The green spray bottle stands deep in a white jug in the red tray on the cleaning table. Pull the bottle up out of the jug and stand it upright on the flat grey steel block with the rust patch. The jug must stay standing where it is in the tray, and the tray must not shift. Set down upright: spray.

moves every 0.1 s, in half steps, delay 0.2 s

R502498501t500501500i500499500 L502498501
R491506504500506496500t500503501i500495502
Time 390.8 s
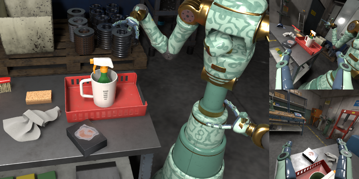C537 R501622501466507406410468530083t500451596i500549597e554668549 L573643412428507569563465569083t500550596i500451597e646652428

R474518508503516490500t500510503i500485504
R464526511504524484500t500503501i500496501
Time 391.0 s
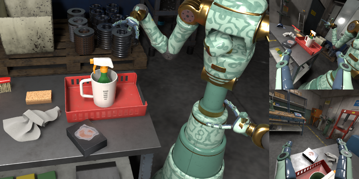C537 R500623501465508407410469531083t500452597i500548597e554668549 L573643412428507569563465569083t500550596i500451597e646652428

R461528512506528481500t500511502i500482502
R461528512507530479500t500498498i500503497
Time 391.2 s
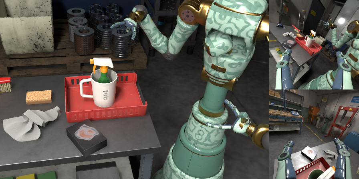C537 R494627503455513412412475541072t500457598i500540599e555668549 L573643412428507569563465569083t500550596i500451597e646652428

R464528511506530478500t500504501i500493501
R468528512505532480500t500514500i500480498
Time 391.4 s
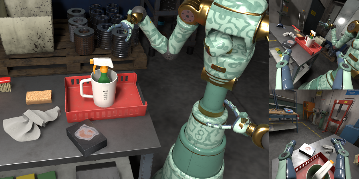C537 R491629503449518416415479548063t500461599i500534600e554668549 L573643412428507569563465569083t500550596i500451597e646652428

R471526511506532481500t500502499i500500499
R474526508506530481500t500509499i500488498
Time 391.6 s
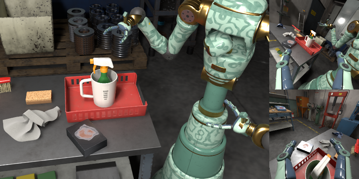C537 R486633505439525425421486560048t500467599i500526600e554668549 L573643412428507569563465569083t500550596i500451597e646652428

R479524509506530481500t500499497i500505497
R483524509507530479500t500496498i500510498
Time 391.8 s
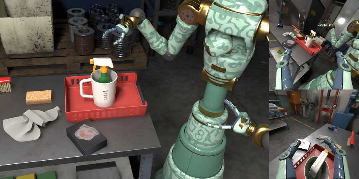C537 R483637506433532433427490568047t500468598i500526599e553668548 L573643412428507569563465569083t500550596i500451597e646652428

R486522508507530479500t500495499i500508499e485504478
R490522506505530480500i500507499
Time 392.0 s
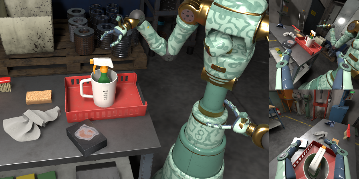C537 R481639507429539442435494576055t500465597i500531597e552669546 L573643412428507569563465569083t500550596i500451597e646652428

R493520505505530480500t500502500i500500499
R497520505507530479500
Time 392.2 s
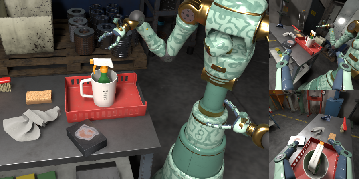C537 R480641507427544448441497581059t500464597i500534597e551669543 L573643412428507569563465569083t500550596i500451597e646652428

R500520504507530479500t500504500i500499500
R505520503506530481500t500504500i500495500
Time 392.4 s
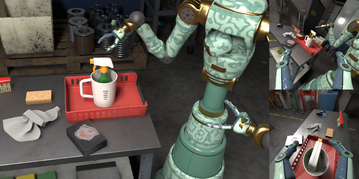C537 R479644508425551458451499587057t500465597i500533597e549669542 L573643412428507569563465569083t500550596i500451597e646652428

R510518503506530481500t500510499i500486499e483496497
R512516502505530480500t500501500i500495500e473480535
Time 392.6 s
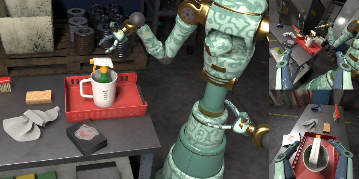C537 R479646508425558468461500592054t500467597i500532597e548669540 L573643412428507569563465569083t500550596i500451597e646652428

R515516502505528480500t500512499i500482497e459460571
R512514502504520484500t500498500i500505500e464462562
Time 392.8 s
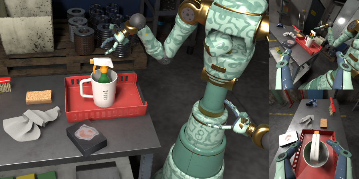C537 R481648508427564478472501596041t500472596i500525596e546668543 L573643412428507569563465569083t500550596i500451597e646652428

R508506502e482480527
R504500500501502498500t500494500e494496506
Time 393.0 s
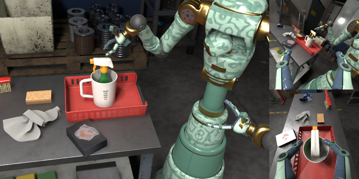C537 R482650508430570486480500598036t500475596i500522596e542663551 L573643412428507569563465569083t500550596i500451597e646652428

hold
Rt500501500i500499500
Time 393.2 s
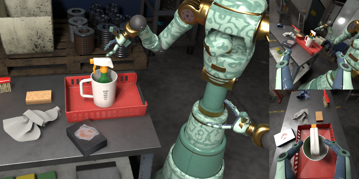C537 R482650508430570486481500598045t500471596i500527596e541663551 L573643412428507569563465569083t500550596i500451597e646652428

R499508502t500505500i500492500e503498506
R493524500t500510499i500485498e506492522
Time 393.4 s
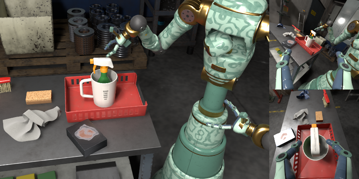C537 R482650508430570486481500598046t500471596i500528596e541663551 L573643412428507569563465569083t500550596i500451597e646652428

R491536499499502502500t500503500i500495500e503478543
R493544500t500513498i500483496e496460560
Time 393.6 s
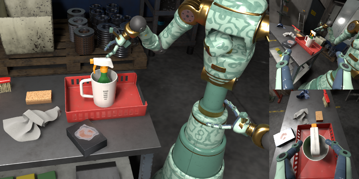C537 R481654508430570486481500598031t500477596i500520596e542662554 L573643412428507569563465569083t500550596i500451597e646652428

R496542502t500503500i500500501e489450560
R499534502t500510498i500487497e479444553
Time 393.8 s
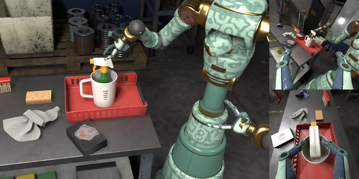C537 R481658508429569487482500598028t500479596i500517596e542658560 L573643412428507569563465569083t500550596i500451597e646652428

R500522500t500499501i500504502e477454535
R502510501t500498501i500504501e488478514
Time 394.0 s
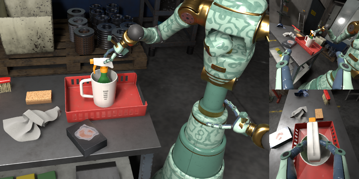C537 R480662508429569487482500598022t500483595i500515596e540652566 L573643412428507569563465569083t500550596i500451597e646652428

R502502501i500505501
Rt500500501i500501501
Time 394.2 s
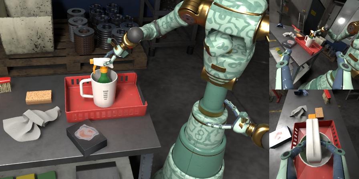C537 R480663508429569487482500598025t500482596i500518597e538649568 L573643412428507569563465569083t500550596i500451597e646652428

R502498501500500500500t500505500i500496500
Ri500495500
Rt500506500i500494500
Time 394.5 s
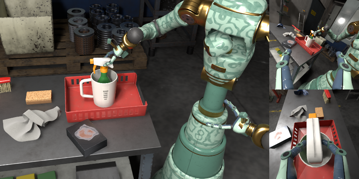C537 R480663508429569487482500598025t500482597i500518597e538649568 L573643412428507569563465569083t500550596i500451597e646652428

Rt500507498i500490497
Rt500518491i500474486
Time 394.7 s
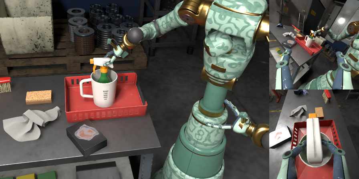C537 R480663508429569487482500598021t500485597i500517598e538649568 L573643412428507569563465569083t500550596i500451597e646652428

Rt500527483i500463472
Rt500528480i500462468
Rt500528481i500462469
hold
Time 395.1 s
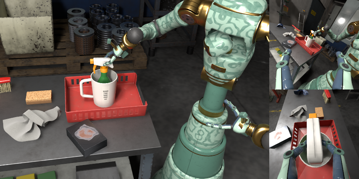C537 R480663508429569487482500598017t500487596i500515596e538649568 L573643412428507569563465569083t500550596i500451597e646652428

Rt500527482
hold
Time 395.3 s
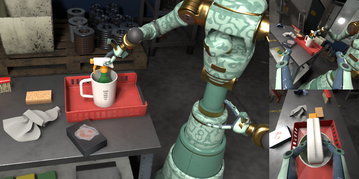C537 R480663508429569487482500598017t500487596i500515596e538649568 L573643412428507569563465569083t500550596i500451597e646652428

hold
R503496502
R505494503
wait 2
R503494502
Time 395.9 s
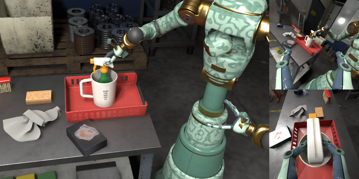C537 R480663508429569487482500598017t500487596i500515596e539649568 L573643412428507569563465569083t500550596i500451597e646652428

R503482502
R504468500
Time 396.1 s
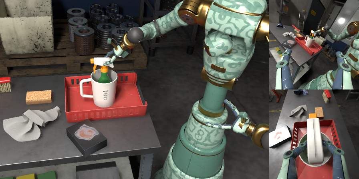C537 R480663508429569487482500598017t500487596i500515596e539649568 L573643412428507569563465569083t500550596i500451597e646652428

R503448499
R503428502
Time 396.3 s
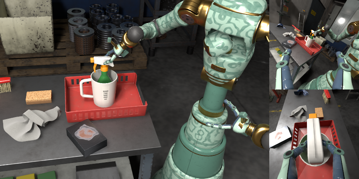C537 R480659508429570487482500598017t500487596i500515596e537648568 L573643412428507569563465569083t500550596i500451597e646652428

R503412502
R503400502
